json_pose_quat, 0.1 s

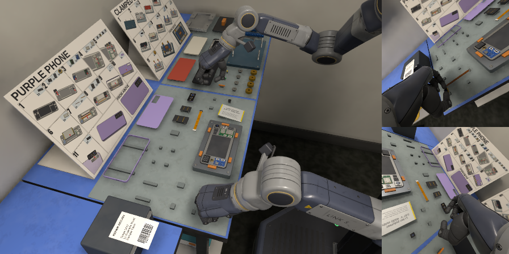R 531 -227 68, 0 0 -100, 84 55 0, 9, tips 17 30 107, 18 65 108, 7 43 74, -10 40 66, -21 39 60. L 404 221 23, 1 0 -100, -100 0 -1, 1, tips 18 -34 106, 19 -57 108, 7 -43 67, -10 -40 59, -21 -39 54. Base. Camera 346 537 636, 23 -67 -71, -95 -30 -3
{"right": {"position": [0.531, -0.227, 0.068], "rotation": [0.003, -0.476, -0.880, 0.000], "gripper": 0.009, "thumb": [0.017, 0.030, 0.107], "index": [0.018, 0.065, 0.108], "middle": [0.007, 0.043, 0.074], "ring": [-0.010, 0.040, 0.066], "little": [-0.021, 0.039, 0.060]}, "left": {"position": [0.404, 0.221, 0.023], "rotation": [0.001, -0.708, 0.706, -0.003], "gripper": 0.001, "thumb": [0.018, -0.034, 0.106], "index": [0.019, -0.057, 0.108], "middle": [0.007, -0.043, 0.067], "ring": [-0.010, -0.040, 0.059], "little": [-0.021, -0.039, 0.054]}, "base": [0.000, 0.000, 0.000]}

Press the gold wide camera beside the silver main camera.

{"right": {"gripper": 0.010, "index": [0.017, 0.065, 0.108], "middle": [0.006, 0.043, 0.074], "ring": [-0.010, 0.041, 0.066], "little": [-0.021, 0.039, 0.059]}, "left": {"position": [0.408, 0.205, 0.037], "rotation": [0.000, -0.708, 0.706, -0.003], "gripper": 0.000, "thumb": [0.017, -0.037, 0.105], "index": [0.020, -0.052, 0.106], "middle": [0.007, -0.043, 0.065], "ring": [-0.010, -0.041, 0.058], "little": [-0.021, -0.041, 0.052]}}
